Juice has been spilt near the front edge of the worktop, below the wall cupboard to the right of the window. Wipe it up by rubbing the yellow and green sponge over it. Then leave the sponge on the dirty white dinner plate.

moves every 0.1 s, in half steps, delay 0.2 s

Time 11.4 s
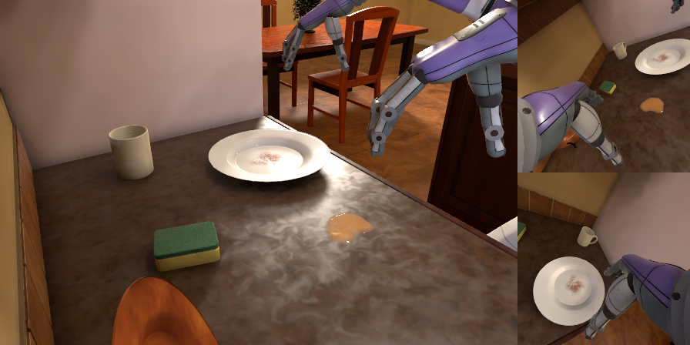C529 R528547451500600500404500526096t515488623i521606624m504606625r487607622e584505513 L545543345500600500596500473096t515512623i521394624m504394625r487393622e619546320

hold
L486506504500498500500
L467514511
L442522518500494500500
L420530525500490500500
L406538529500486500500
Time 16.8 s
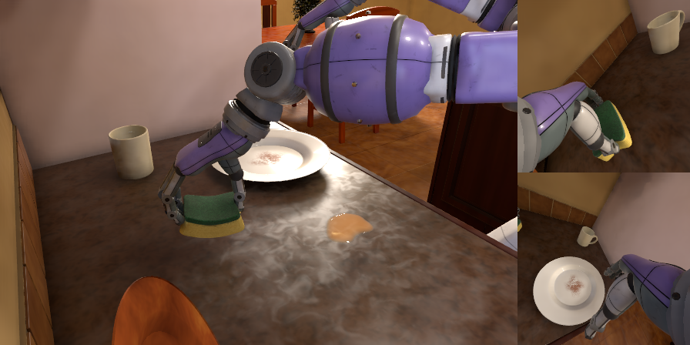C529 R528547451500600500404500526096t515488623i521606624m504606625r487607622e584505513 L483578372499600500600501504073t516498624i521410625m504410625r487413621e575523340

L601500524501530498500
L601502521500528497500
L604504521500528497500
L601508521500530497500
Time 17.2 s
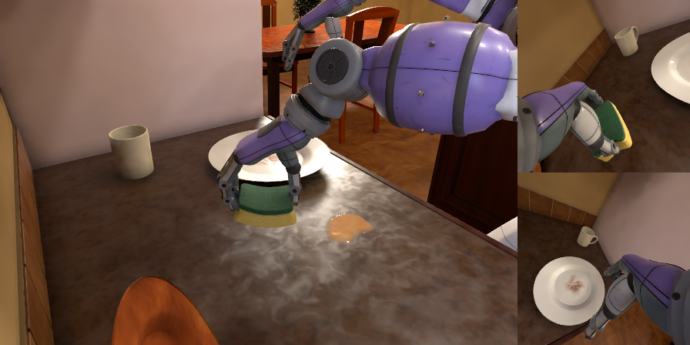C529 R528547451500600500404500526096t515488623i521606624m504606625r487607622e584505513 L504578377499600500599501483074t516499624i521410625m504410625r487413621e589528328

L591524521501530498500
L578544517501530498500
L553556512500528497500i500502500
L529558507500526497500
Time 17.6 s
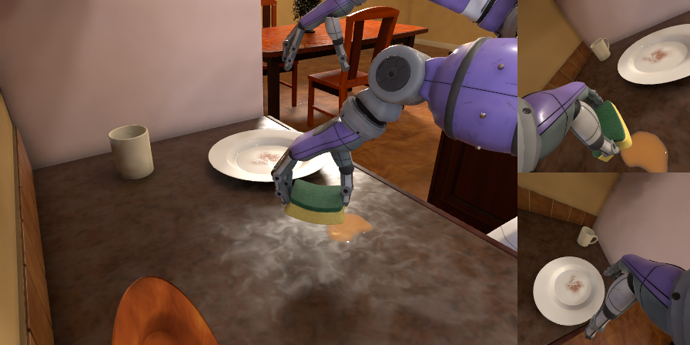C529 R528547451500600500404500526096t515488623i521606624m504606625r487607622e584505513 L523583381499600500593501463074t516499624i521410625m504410625r487413621e602536322

L511548502501520498500
L503534500501512498500
L501518498
L500508500500502500500
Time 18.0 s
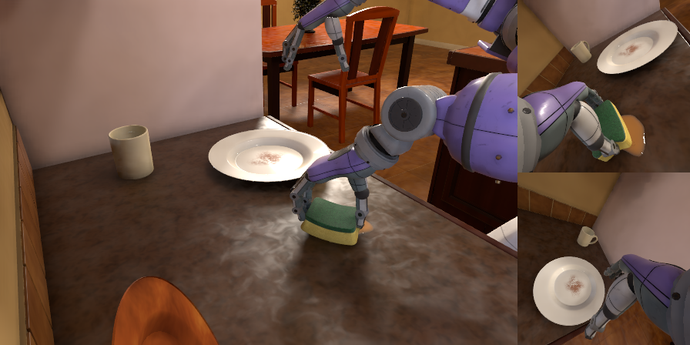C529 R528547451500600500404500526096t515488623i521606624m504606625r487607622e584505513 L526592382500600500587500450075t516499624i521409625m504410625r487413621e605538322

Lm500501500
hold
L501502496
L509504481
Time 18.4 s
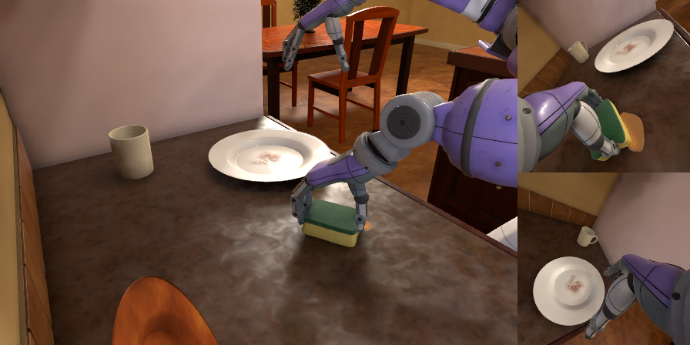C529 R528547451500600500404500526096t515488623i521606624m504606625r487607622e584505513 L526593382499600500586500449075t516500624i521409625m504410625r487413621e605538322

L518504468500500497500t499493500e533510489
L533504468
L547504483
L549502505m500501500
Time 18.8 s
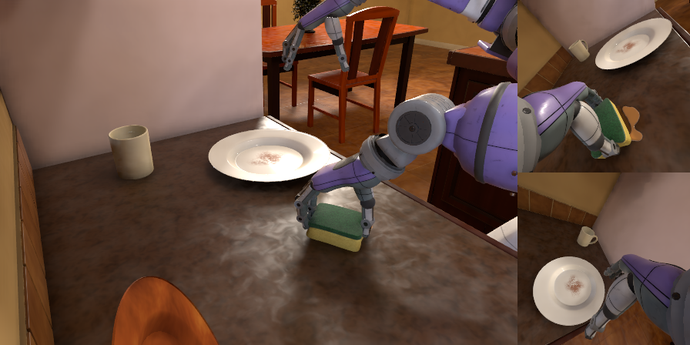C529 R528547451500600500404500526096t515488623i521606624m504606625r487607622e584505513 L530593377500600500586500449074t516499624i521409625m504410625r487413621e611540320

L546502524
L534502540t500495500
L519502548
L499502552i500502500
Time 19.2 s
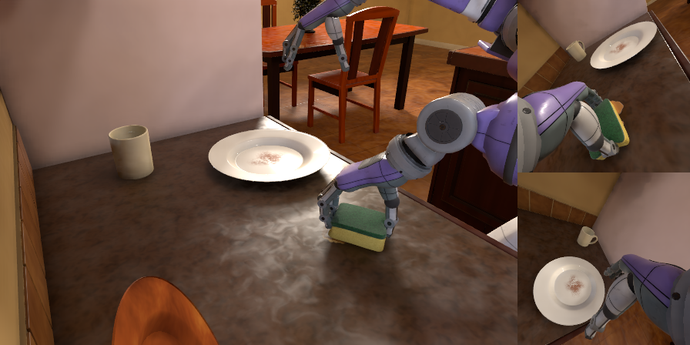C529 R528547450500600500404500526096t515488623i521606624m504606625r487607622e584505513 L539593381500600500586500449074t515498624i521409625m504409625r487413621e616543320

L481502547
L461502530
L451502508
L449502485t499496501
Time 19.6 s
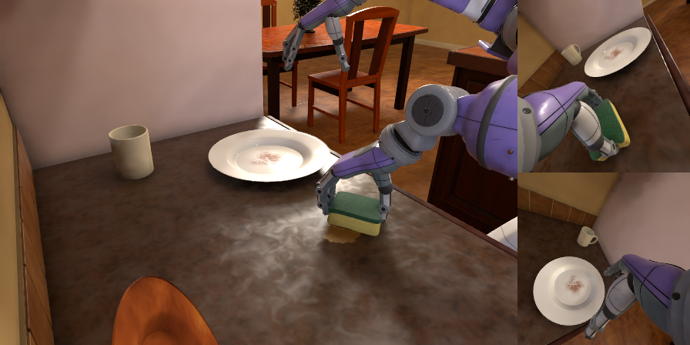C529 R528547451500600500404500526096t515488623i521606624m504606625r487607622e584505513 L536594390501600500586499449074t516499624i521409625m504409625r487413621e606538321

L459502467
L474502454
L489502448t499493500
L509502450t499489501i500505501m500502500
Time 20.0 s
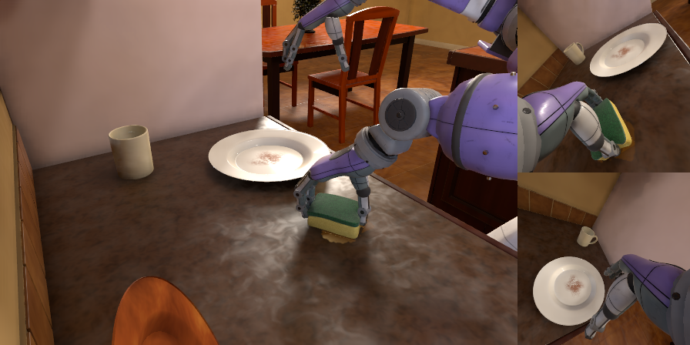C529 R528547451500600500404500526096t515488623i521606624m504606625r487607622e584505513 L527593384501600500586499449077t516501624i521409625m504409625r487413621e603537322

L528502458t499486501i500507501m500503500
L545502478t499489501i500506501m500502500e556520488
L551502502t499492500i500504500
L547504522t500495500
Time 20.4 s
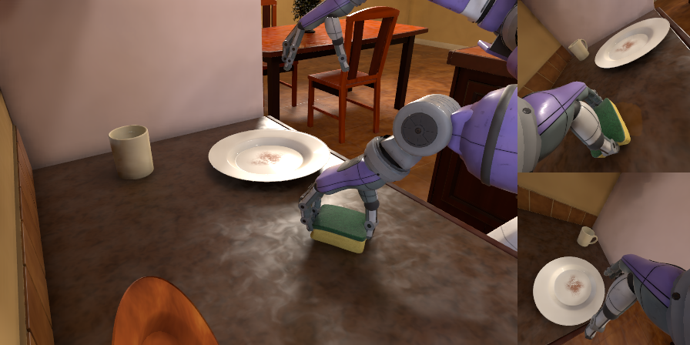C529 R528547451500600500404500526096t515488623i521606624m504606625r487607622e584505513 L532593377500600500586500449071t515496625i521410625m504410625r487413621e613541320

L535504539t500496500i500503500m500501500
L518502550i500502500
L499502552t500495500
L476502540
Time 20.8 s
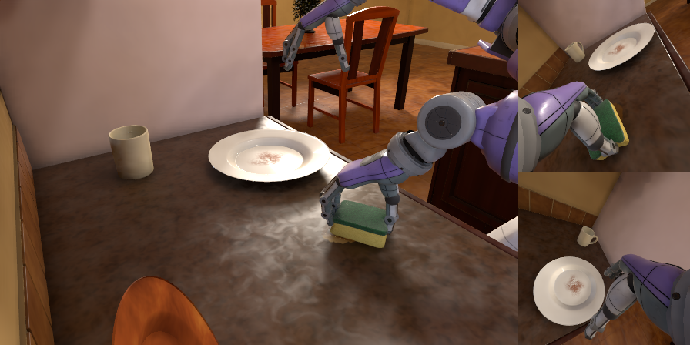C529 R528547450500600500404500526096t515488623i521606624m504606625r487607622e584505513 L539593384500600500586500449074t515499624i520410625m504410625r487413621e614542320

L459502525t501494500
L452502500
L455502479i501501500
L466502463t499495500
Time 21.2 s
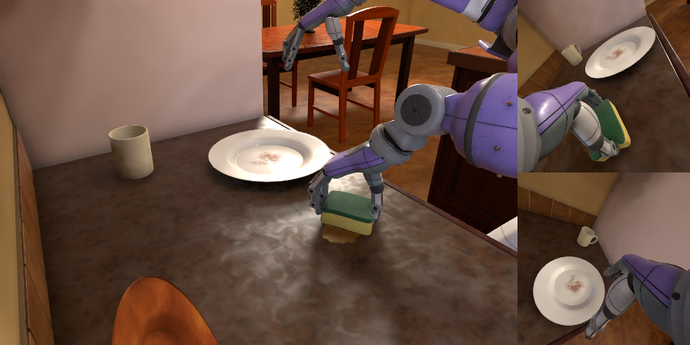C529 R528547451500600500404500526096t515488623i521606624m504606625r487607622e584505513 L532594389501600500586499449074t516499624i520410625m504410625r487413621e604537322

L479502458
L491502468
hold
hold
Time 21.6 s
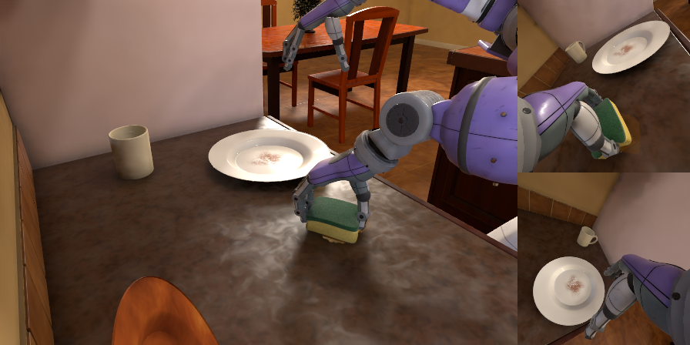C529 R528546451500600500404500526096t515488623i521606624m504606625r487607622e584505513 L527593382501600500586499449075t517499624i521409625m504410625r487413621e605537322

hold
R505500504 L498478499
R512500508 L497454503
R519500514 L493432523500504500500t499496501
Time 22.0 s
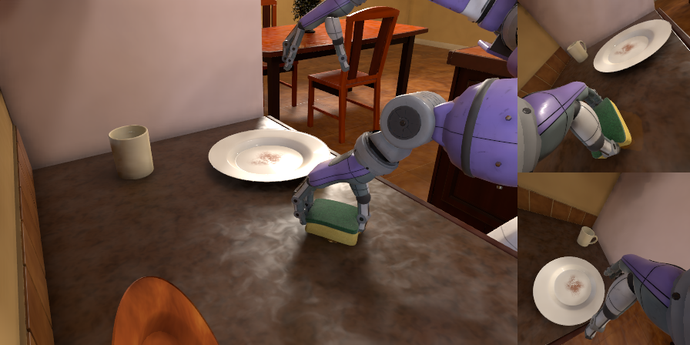C529 R528547451500600500404500526096t515488623i521606624m504606625r487607622e584505513 L527592382501600500586499449075t516499624i521409625m504410625r487413621e605538322

R528500519 L485428548500508500500m500501500
R533500526 L474448575500514500500
R533500526 L467478593500518500500t499493500e417452537
R533500523 L464496602500522500500t499489501i500505501m500502500e414456547
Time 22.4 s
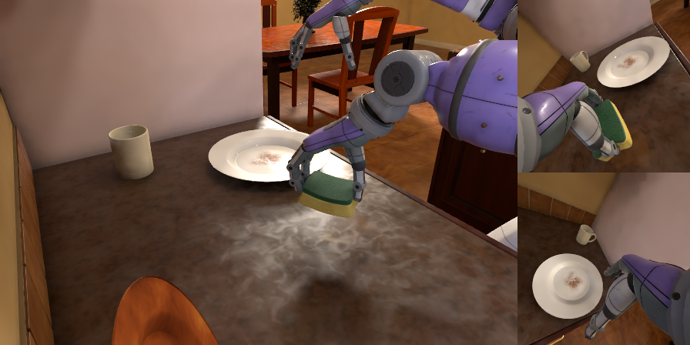C529 R533546455500600500404500526096t515488623i521606624m504606625r487607622e586505518 L524579391501600500583499444076t516501624i521409625m504409625r487413621e597532325

R531500522 L466500603502524501500t499487500i500506501m500503500e417462555
R524500518 L465498604502528501500t500489501m500502500e417464565
R516500512 L465500604502528501500t500492500i500504500e421470572
R508500507 L463500603502528501500t500495500i500502500m500501500e424480577
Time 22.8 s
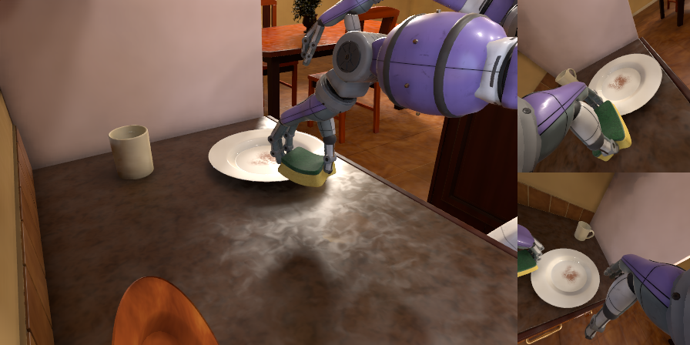C529 R540547459500600500404500526096t515488623i521606624m504606625r487607622e589505524 L517578412501600500572499430071t515496624i521411626m504410625r487413621e579523336

L463504603502526501500t500496500
L464510602502524501500t500496500i500501500
L469526590502520501500t499496500
L476542567500516503500
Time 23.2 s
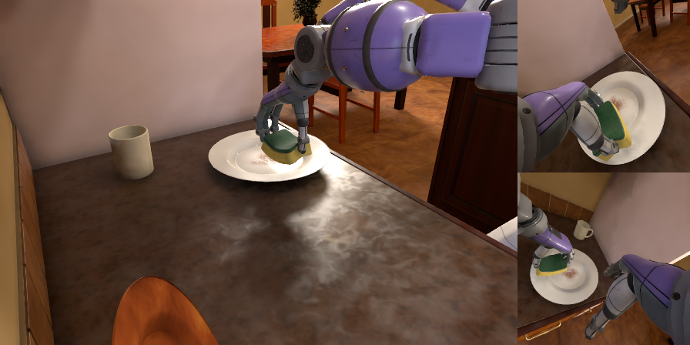C529 R541547460500600500404500526096t515488623i521606624m504606625r487607622e590505525 L509579434501600500557499418072t516497624i521410625m504410625r487413621e564520353

L486552538500512503500t499496500
L494548516m500501500
L497536503
L500520500i500501500
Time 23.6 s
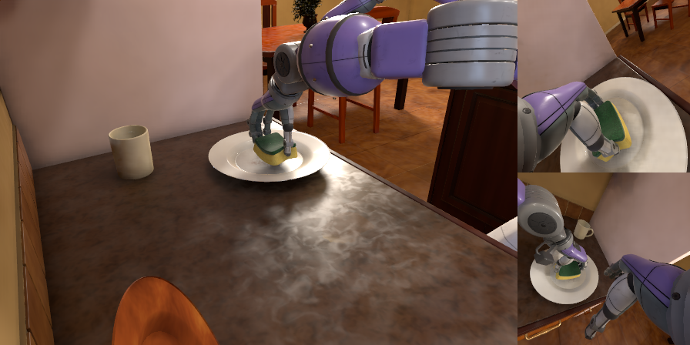C529 R541547460500600500404500526096t515488623i521606624m504606625r487607622e590505525 L506589444500600500549500413074t515499624i521410625m504410625r487413621e557523363

hold
hold
hold
Lt500496501i500501501m500499500r500501501
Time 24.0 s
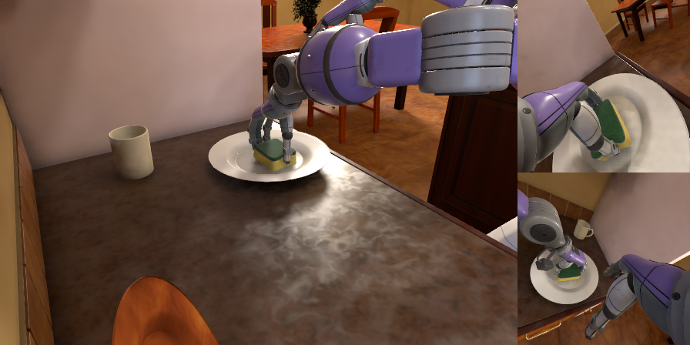C529 R541547460500600500404500526096t515488623i521606624m504606625r487607622e590505525 L506591444500600500550500413075t515499624i521409625m504410625r487413621e557524363

Lt500502501i500495501m500494500r500493501
Lt500508500i500493501m500488500r500486500
Lt500509500i500492500m500488500r500485499
Lt499507499i500492499r501488499
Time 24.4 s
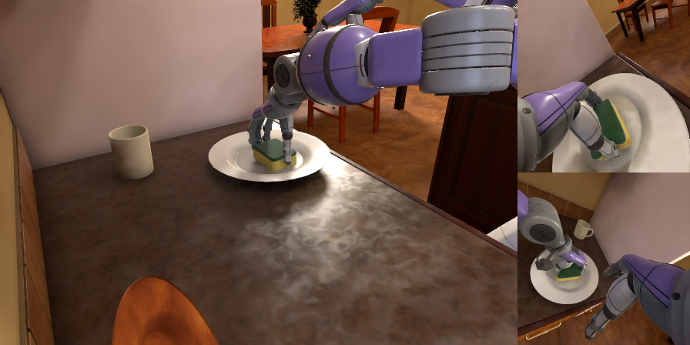C529 R541547460500600500404500526096t515488623i521606624m504606625r487607622e590505525 L506591444500600500550500413087t516505624i521403626m504403625r487406622e557524363

Li500494498r500494500
Lt500502499i500496498r500499500
Lt500501500
L500488500
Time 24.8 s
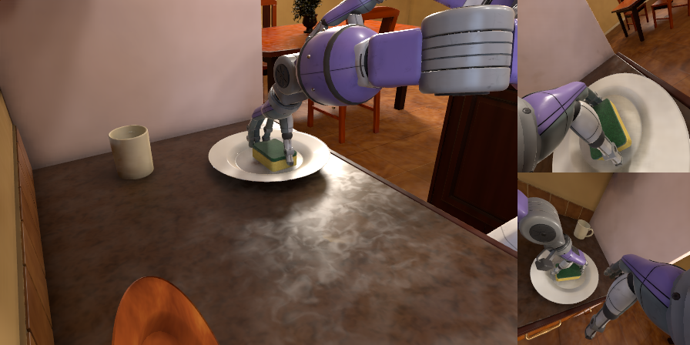C529 R541547460500600500404500526096t515488623i521606624m504606625r487607622e590505525 L506591444500600500550500413096t515512623i521397625m504395625r487394622e557524363

L500464500t500499501
L502436491t500499500i500494498m500498500r500498500
L510416477i500496499e519474472
L522420453
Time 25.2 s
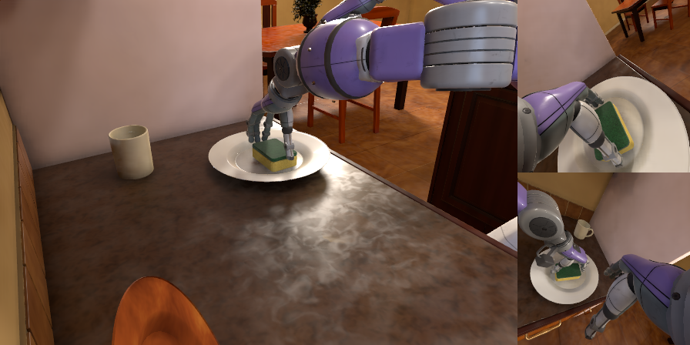C529 R541547460500600500404500526096t515488623i521606624m504606625r487607622e590505525 L506584444499600500550500413096t515512623i521397625m504395625r487395621e558521362

L535442424
L543462405i500501500
L546472399
L544476403
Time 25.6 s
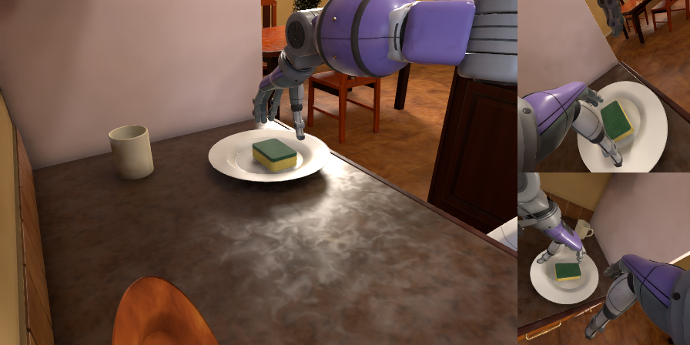C529 R541547460500600500404500526096t515488623i521606624m504606625r487607622e590505525 L512571429499600500550501413096t515512623i521394624m504394625r487393621e568519348

L541478411
L535482424500502497500
L527486439
L517492462
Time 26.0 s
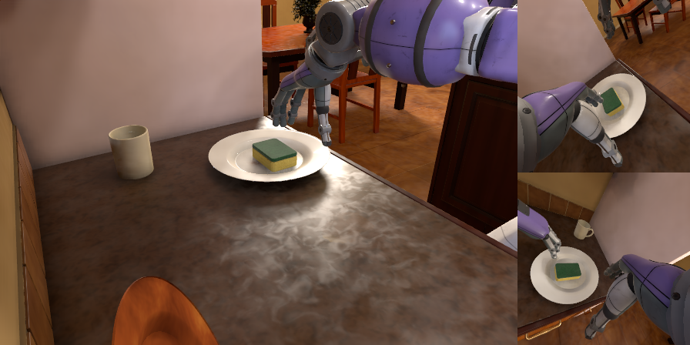C529 R541547460500600500404500526096t515488623i521606624m504606625r487607622e590505525 L521566411499600501549501413096t515512623i521395624m504394625r487393621e581522334

L508496485
hold
hold
hold
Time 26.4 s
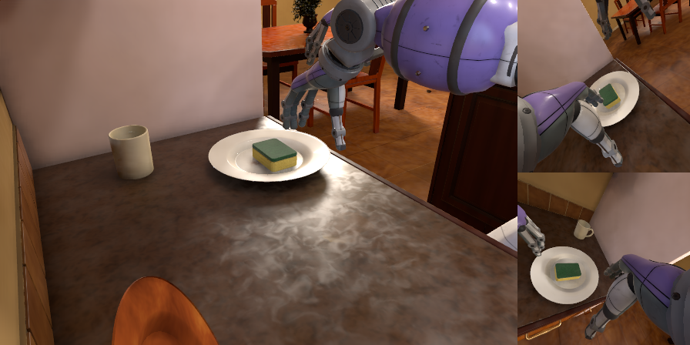C529 R541547460500600500404500526096t515488623i521606624m504606625r487607622e590505525 L523565406500600500549501413096t515512623i521395624m504394625r487393621e585523332

L501502498
hold
L500500500
hold
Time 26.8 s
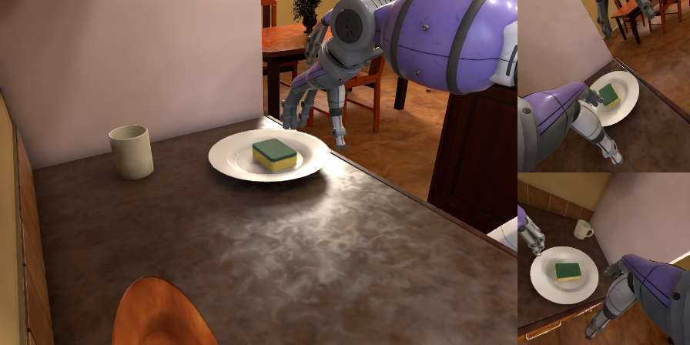C529 R541547460500600500404500526096t515488623i521606624m504606625r487607622e590504525 L523565406500600500549500413096t515512623i521395624m504394625r487393621e585524332

hold
hold
hold
hold
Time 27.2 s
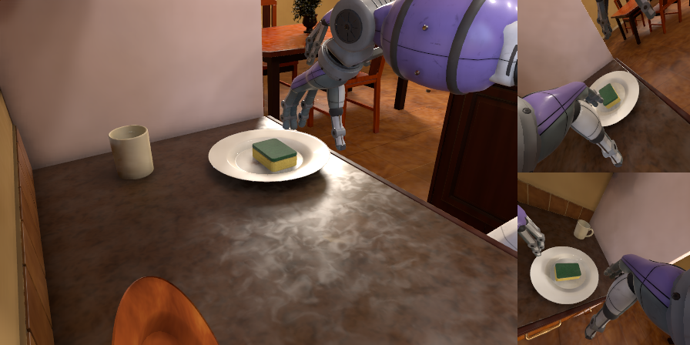C529 R541547460500600500404500526096t515488623i521606624m504606625r487607622e590504525 L523565406500600500549500413096t515512623i521395624m504394625r487393621e585523332

hold
hold
hold
hold
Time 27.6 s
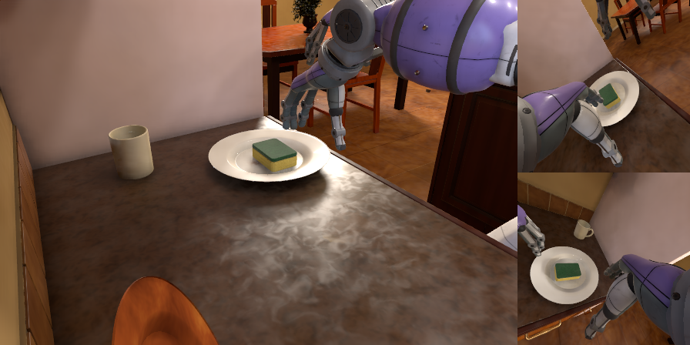C529 R541547460500600500404500526096t515488623i521606624m504606625r487607622e590504525 L523565406500600500549500413096t515512623i521395624m504394625r487393621e585523332

hold
hold
hold
hold
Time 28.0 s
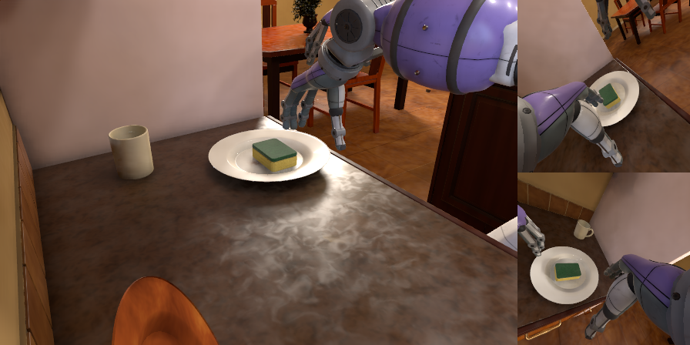C529 R541547460500600500404500526096t515488623i521606624m504606625r487607622e590505525 L523565406500600500549500413096t515512623i521395624m504394625r487393621e585523332

hold
hold
hold
hold
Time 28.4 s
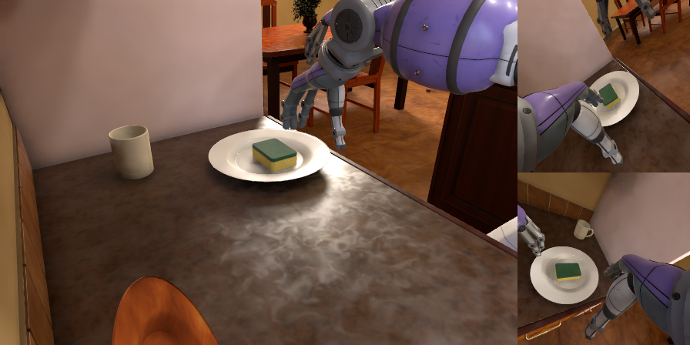C529 R541547460500600500404500526096t515488623i521606624m504606625r487607622e590504525 L523565406500600500549500413096t515512623i521395624m504394625r487393621e585523332

hold
hold
hold
hold
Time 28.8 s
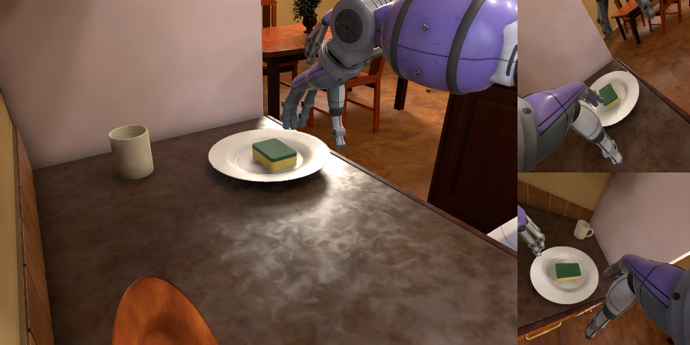C529 R541547460500600500404500526096t515488623i521606624m504606625r487607622e590505525 L523565406500600500549500413096t515512623i521395624m504394625r487393621e585523332

done
